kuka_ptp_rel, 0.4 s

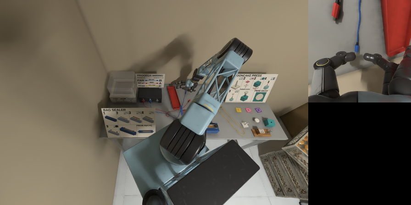R joints 69 73 21 86 -21 22 -86, 524 -564 51, 20 7 -98, 73 66 19, 20, tips 0 -23 158, 30 125 157, 0 20 160, -30 125 157. Torso joints 806. Base. Head -32 57. Camera -1 166 1094, 46 -28 -84, -52 -85 0

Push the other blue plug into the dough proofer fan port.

PTP_REL {A1 -0.09, A2 1.11, A3 -0.14, A4 -1.01, A5 0.59, A6 0.20, A7 0.86}
GRIP(19.6)
